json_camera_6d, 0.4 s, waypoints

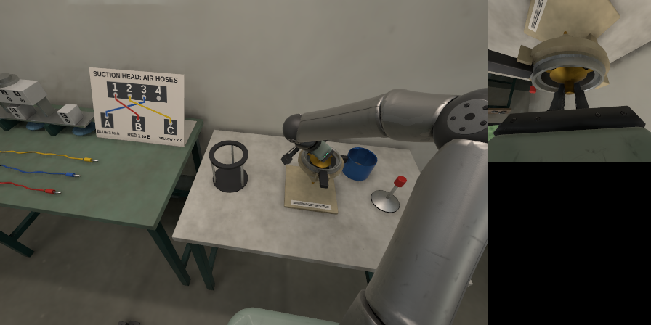R 268 -31 782, 58 26 78, -51 -63 59, 17. Base. Camera 1506, 0 -68 -73
{"arm": {"position": [0.268, -0.031, 0.782], "rotation": [-0.638, 0.735, 0.228, -0.512, -0.627, 0.587], "gripper": 0.017}, "base": [0.000, 0.000, 0.000]}

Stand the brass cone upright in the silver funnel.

{"arm": {"position": [0.267, -0.025, 0.787], "rotation": [-0.638, 0.735, 0.229, -0.512, -0.627, 0.587], "gripper": 0.008}, "base": [0.000, 0.000, 0.000]}
